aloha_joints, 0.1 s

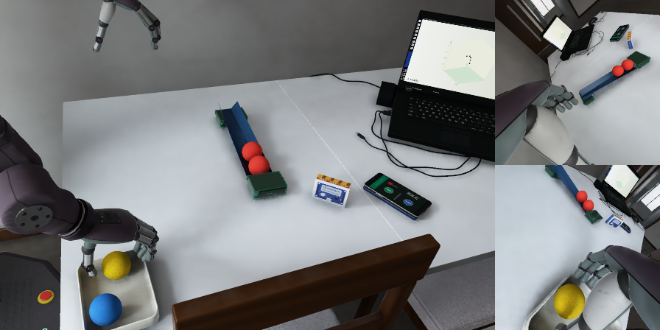R joints 4 20 -14 139 -33 -16 -7, 472 -298 45, -2 -1 -100, 94 34 -2, 76, tips 15 -3 140, 21 87 141, 4 87 140, -12 88 136, -27 90 121. L joints 4 7 21 128 -69 30 67, 561 154 270, 0 0 -100, -100 0 0, 114, tips 15 24 137, 21 -109 141, 4 -109 141, -13 -110 136, -28 -111 118. Torso joints 480. Camera 512 -833 689, 28 72 -63, 95 -32 6
[0.061, 0.121, 0.363, 2.228, -1.206, 0.528, 1.169, 1.00, 0.015, 0.024, 0.137, 0.021, -0.109, 0.141, 0.004, -0.109, 0.141, -0.013, -0.110, 0.136, -0.028, -0.111, 0.118, 0.073, 0.351, -0.246, 2.433, -0.583, -0.272, -0.123, 0.66, 0.015, -0.003, 0.140, 0.021, 0.087, 0.141, 0.004, 0.087, 0.140, -0.012, 0.088, 0.136, -0.027, 0.090, 0.121, 0.480]

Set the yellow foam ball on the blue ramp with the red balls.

[0.061, 0.121, 0.363, 2.228, -1.205, 0.529, 1.169, 1.00, 0.015, 0.024, 0.137, 0.021, -0.109, 0.141, 0.004, -0.109, 0.141, -0.013, -0.110, 0.136, -0.028, -0.111, 0.118, 0.072, 0.350, -0.246, 2.433, -0.583, -0.272, -0.124, 0.55, 0.015, 0.006, 0.140, 0.021, 0.078, 0.141, 0.004, 0.078, 0.140, -0.012, 0.079, 0.136, -0.027, 0.081, 0.121, 0.481]
